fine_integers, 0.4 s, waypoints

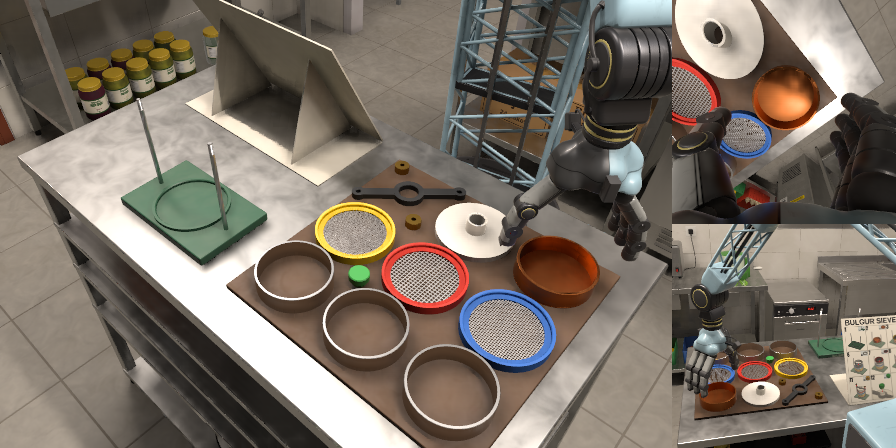R 717 341 109, 0 0 -100, -54 84 0, 145, tips 0 -85 176, 30 83 178, 0 83 178, -30 83 178. Base. Camera 1411 392 718, -60 -40 -69, -55 84 -1
71682,34130,10926,8889,-30088,58,14535,0,-8526,17596,3034,8339,17802,0,8338,17802,-3034,8338,17802,0,0,0

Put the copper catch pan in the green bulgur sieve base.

71637,34174,7743,8735,-30138,40,14550,0,-8562,17582,3034,8345,17758,0,8344,17758,-3034,8344,17758,1,0,0
